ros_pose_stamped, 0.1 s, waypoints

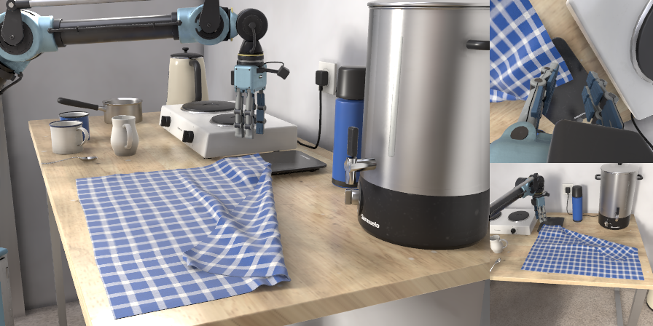R 1028 371 974, -1 1 -100, 7 100 1, 48. Camera 1556 -955 1273, -36 89 -26, 93 38 0
pose: {position: {x: 1.0282, y: 0.3715, z: 0.9740}, orientation: {x: -0.033, y: -0.999, z: -0.004, w: 0.004}}
gripper: {position: 0.0485}

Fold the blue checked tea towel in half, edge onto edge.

pose: {position: {x: 1.0424, y: 0.3608, z: 0.9477}, orientation: {x: -0.036, y: -0.999, z: -0.006, w: 0.002}}
gripper: {position: 0.0455}
